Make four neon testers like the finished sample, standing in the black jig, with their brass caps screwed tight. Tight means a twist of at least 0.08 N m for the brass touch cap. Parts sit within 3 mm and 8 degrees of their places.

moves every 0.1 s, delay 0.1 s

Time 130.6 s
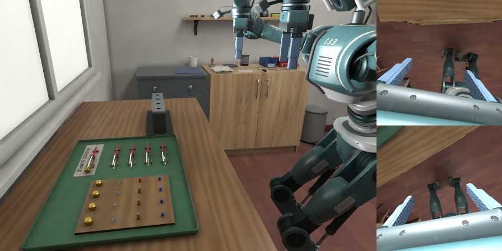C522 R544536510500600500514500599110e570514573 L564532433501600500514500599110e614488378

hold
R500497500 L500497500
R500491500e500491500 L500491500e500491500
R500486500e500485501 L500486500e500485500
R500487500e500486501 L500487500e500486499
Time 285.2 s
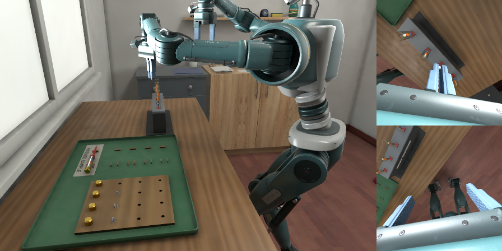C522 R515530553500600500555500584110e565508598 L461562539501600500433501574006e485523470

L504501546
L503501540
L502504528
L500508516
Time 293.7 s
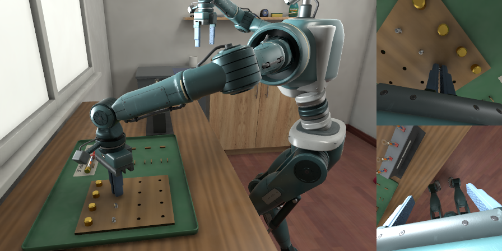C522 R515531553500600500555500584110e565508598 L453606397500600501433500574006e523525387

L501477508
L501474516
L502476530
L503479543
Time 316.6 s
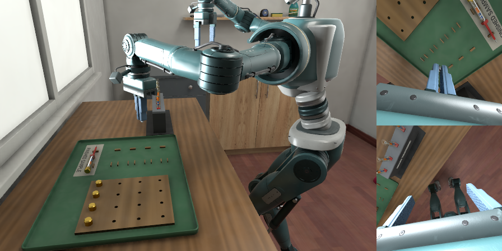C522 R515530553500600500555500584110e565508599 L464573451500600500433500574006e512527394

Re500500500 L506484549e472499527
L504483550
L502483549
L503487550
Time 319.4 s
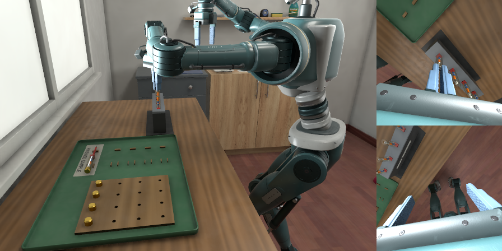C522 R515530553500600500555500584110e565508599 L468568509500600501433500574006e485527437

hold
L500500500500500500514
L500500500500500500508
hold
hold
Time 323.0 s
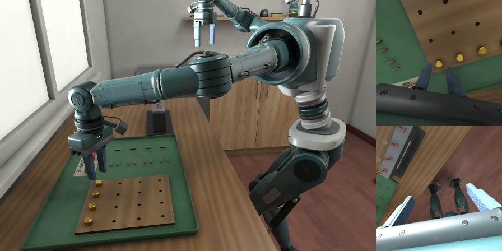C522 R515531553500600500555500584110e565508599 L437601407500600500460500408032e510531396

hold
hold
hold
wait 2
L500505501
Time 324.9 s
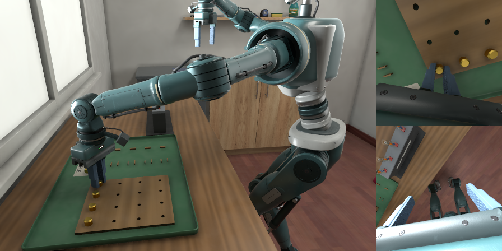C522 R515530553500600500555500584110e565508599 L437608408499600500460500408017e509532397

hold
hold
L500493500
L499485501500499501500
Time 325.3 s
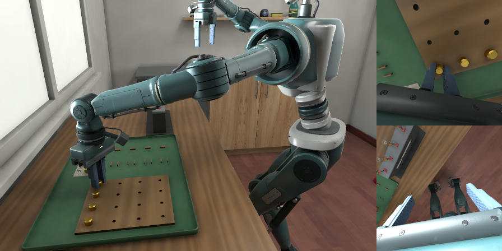C522 R515531553500600500555500584110e565508599 L437607408500600500460500408017e509532397

L500476507500497501500
L503472517500494500500
L505474531500489499500
L508477543500484499500
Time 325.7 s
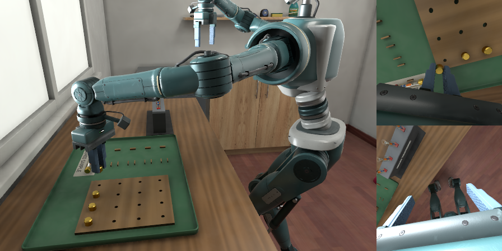C522 R515530553500600500555500584110e565508599 L438596415499600500469500405017e510530395

L508480548500481500500
L508481549500481500500
L508480550500481499500
L509479550500480499500
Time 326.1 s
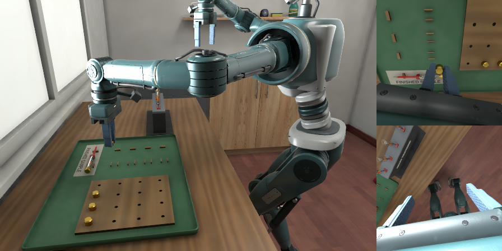C522 R515530553500600500555500584110e565508599 L442587437499600499497499400017e507530399

L508480550500480500500
L508481549500481500500
L508481549501481500500
L509481550501481500500e481498525
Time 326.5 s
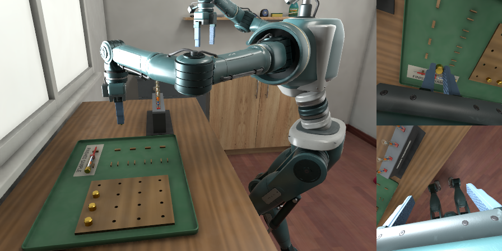C522 R515530553500600500555500584110e565508599 L445578458499600499526500404017e500531407

L509480550500481500500e480496529
L509479548500480500500e482496529
L508480547500480499500
L507481548500481499500
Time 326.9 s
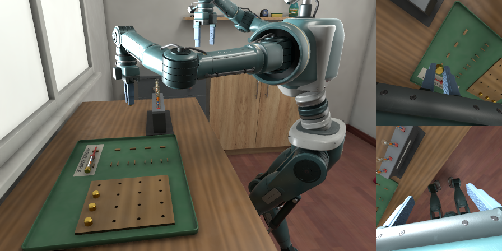C522 R515531553500600500555500584110e565508599 L449569480500600499554499416017e491530420

L507483550500481500500
L509485551500481500500
Re500499500 L510489552501481500500e489489540
L510492553501480501500e492486541
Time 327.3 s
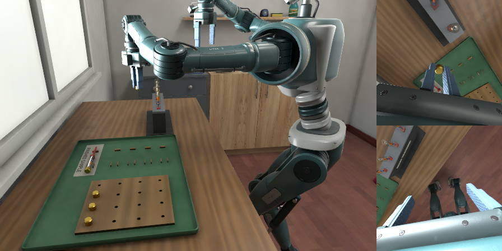C522 R515530553500600500555500584110e565508599 L452562502501600499575499434017e485526438

L509496552500480501500e494489544
L508499552500481500500
L508500552501481500500
L509501554501481500500
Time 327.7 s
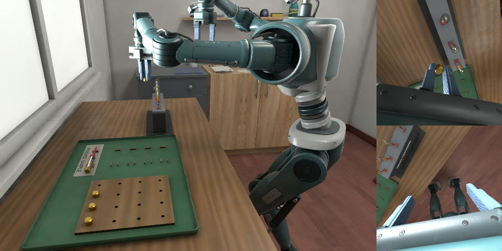C522 R515530553500600500555500584110e566507599 L456561526501600499592499460017e484523458

L509501554500481500500
L509501553500481501500
L508501548501483501500
L507502540501486501500
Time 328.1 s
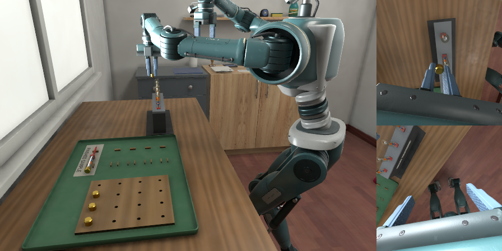C522 R515531553500600500555500584110e566507599 L460562549501600499599499487017e488521481

L505505528500490500500
L502508517500494500500
L500508508
L500506502
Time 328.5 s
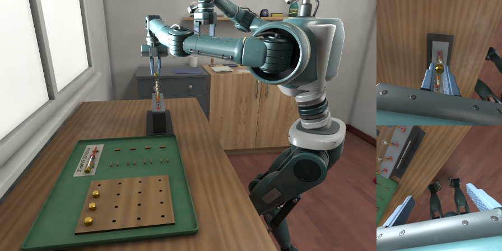C522 R515531553500600500555500584110e566507599 L461565557501600499600499498017e493521491

hold
L499500500
L499500500500499500500
L500500500
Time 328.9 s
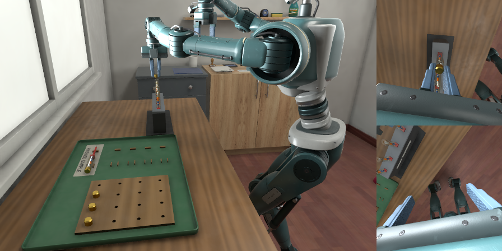C522 R515530553500600500555500584110e566507599 L461565557501600499600499498017e493522491

hold
hold
L501501500
L502502499
L501502500
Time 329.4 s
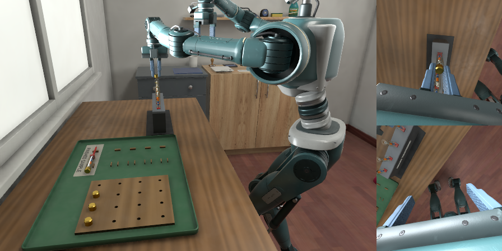C522 R515531553500600500555500584110e566507599 L461566557501600499600499498017e492522490

L500503502
L500504502
L501503500
hold
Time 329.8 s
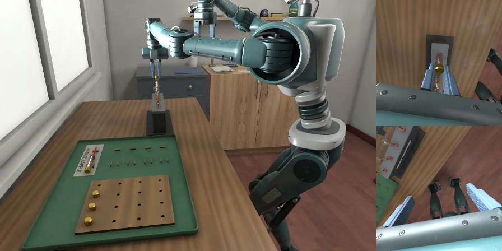C522 R515531553500600500555500584110e566507599 L462567558501600499600499498017e492523490

hold
hold
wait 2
L500501500500523500500
L500501500500545500500
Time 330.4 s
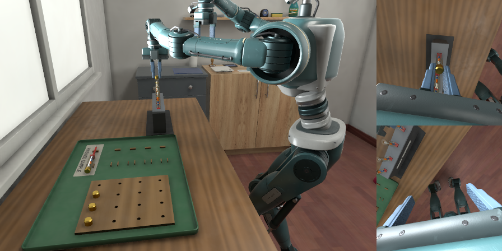C522 R515530553500600500555500584110e566507599 L462567557500600499599500484017e492523490

L500501500500552500500
L499501500500552500500
L499501500500553500500
L500501501500552500500
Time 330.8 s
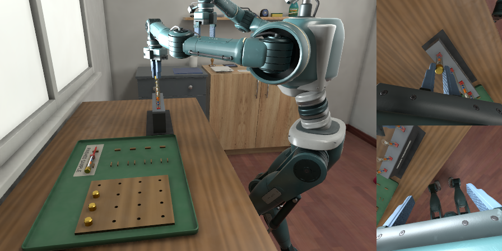C522 R515530553500600500555500584110e566507599 L461567558500600499558500419017e492522490

L500501501500553500500
L500501500500553500500
L500501501500553500500
L500501501500553500500
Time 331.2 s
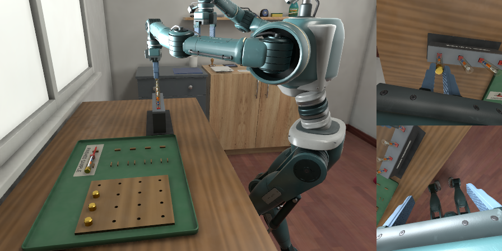C522 R515530553500600500555500584110e566507599 L461567558500600500482500402017e492522490

L500501501500553500500
L500501501500552500500
L500501501500553500500
L500501501501553500500
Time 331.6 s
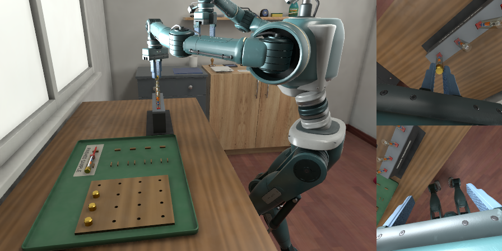C522 R515530553500600500555500584110e566507599 L462567558499600500417499445017e493522491

L500501500501553500500
L500501500501553500500
L500501501500554500500
L500501501500553500500
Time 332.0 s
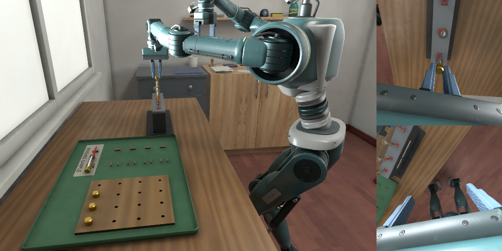C522 R515530553500600500555500584110e566507599 L462567558500600501402500522017e492521490

L500501500500552500500
L500501500500553500500
L500501500500553500500
L500502500500553500500
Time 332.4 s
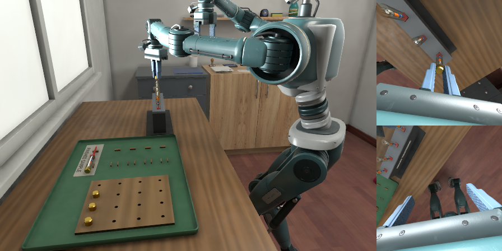C522 R515530553500600500555500584110e566507599 L462567558500600500448500585017e492521490

L500502500500553500500
L500501500500553500500
L499501500500552500500
L499501500500553499500
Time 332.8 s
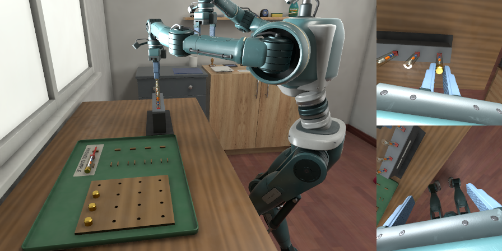C522 R515530553500600500555500584110e566507599 L462567558500600500525500597017e492521490

L499501500500553499500
L500501500501549500500
L500501500501531500500
L500501501500511500500
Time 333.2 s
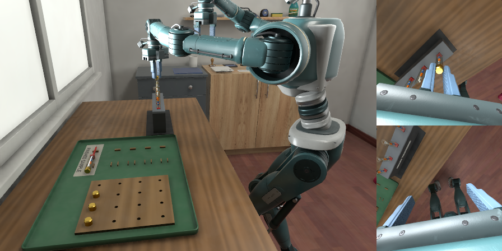C522 R515530553500600500555500584110e566507599 L462567557501600500579499561017e492521490

hold
hold
L500501500501499500514
L500501500501499500510
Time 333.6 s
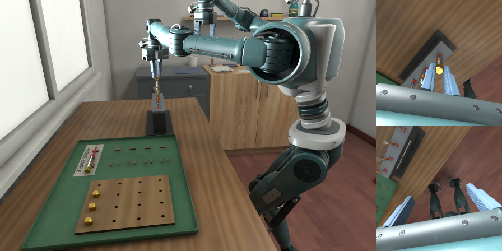C522 R515530553500600500555500584110e566507599 L462567558501600500580500560022e492521490

L500501500500500500500
hold
L500500500500496500500
L499499500500477500500
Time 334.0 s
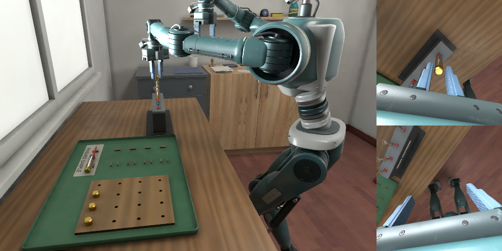C522 R515530553500600500555500584110e566507599 L462568558501600500579500561027e492521490

L499499500500457500500
L500499500500448500500
L501500500500447500500
L500500500500446500500
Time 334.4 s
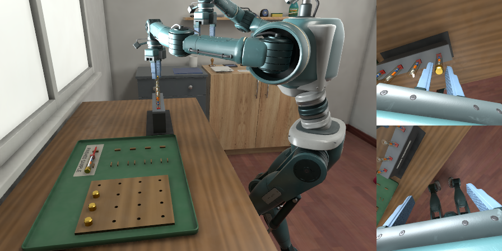C522 R515530553500600500555500584110e566507599 L462567558501600500519500598027e492521490

L500500500500446500500
L500500500500446500500
L500500500500446500500
L500500500500447500500
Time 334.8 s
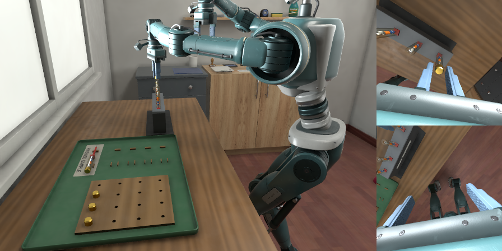C522 R515530553500600500555500584110e566507599 L462567558500600501442500581027e492521490

L500500500500446500500
L500500500500447500500
L500500500500446500500
L500500500500446500500
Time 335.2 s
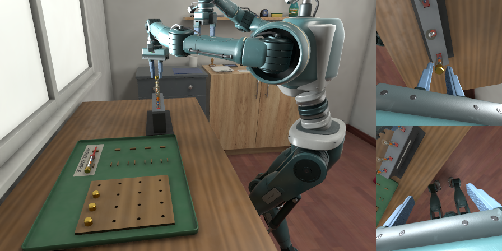C522 R515530553500600500555500584110e566507599 L462567558500600501401500512027e492521490

L501500500500447500500
L501500500500447500500
L500500500500446500500
L499500500500447500500e500503502
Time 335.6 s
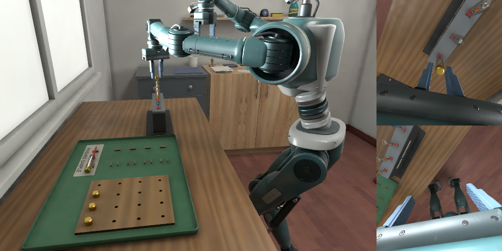C522 R515530553500600500555500584110e566507599 L462567558500600500423500436027e492521490

L499500500500447500500
L500500500500447500500
L500499500500447500500
L500500500499446500500
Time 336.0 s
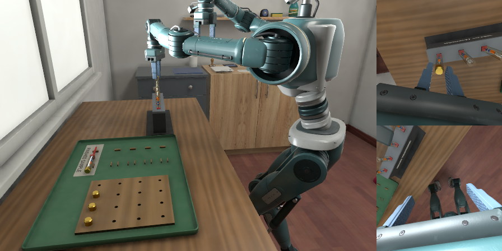C522 R515530553500600500555500584110e566508599 L461567558500600500493500400027e492522490

L500500501499445500500
L500500501500446500500
L500500500500447500500
L500500500500446500500
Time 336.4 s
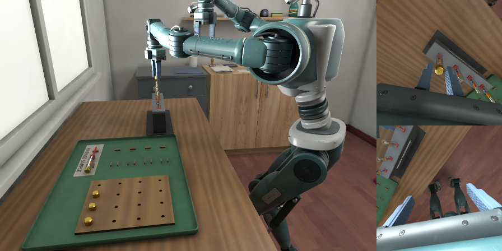C522 R515530553500600500555500584110e566508599 L461567558500600499568499426027e492522490

L500500500500446500500
L500500500500446500500
L500500500500450500500
L500500500500469500500
